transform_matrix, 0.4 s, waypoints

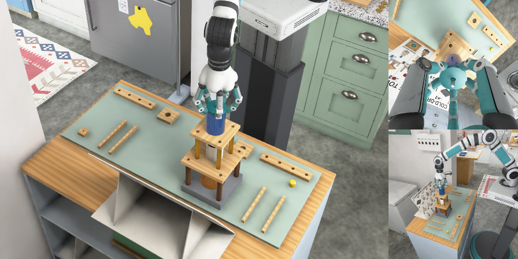R 578 318 370, 0 0 -100, 7 100 0, 51, tips 0 -33 147, 31 -10 146, 20 27 146, -20 28 146, -32 -11 146. Base. Camera 1360 1018 1333, -50 -50 -71, -72 69 2
matrix: -0.998 0.069 -0.001 0.578 0.069 0.998 0.002 0.318 0.002 0.002 -1.000 0.370; gripper: 0.051; thumb: 0.000 -0.033 0.147; index: 0.031 -0.010 0.146; middle: 0.020 0.027 0.146; ring: -0.020 0.028 0.146; little: -0.032 -0.011 0.146
base: 0.000 0.000 0.000

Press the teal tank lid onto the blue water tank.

matrix: -0.998 0.070 -0.002 0.577 0.070 0.998 0.002 0.318 0.002 0.002 -1.000 0.368; gripper: 0.056; thumb: 0.000 -0.036 0.147; index: 0.033 -0.010 0.147; middle: 0.021 0.029 0.146; ring: -0.022 0.029 0.147; little: -0.035 -0.011 0.146
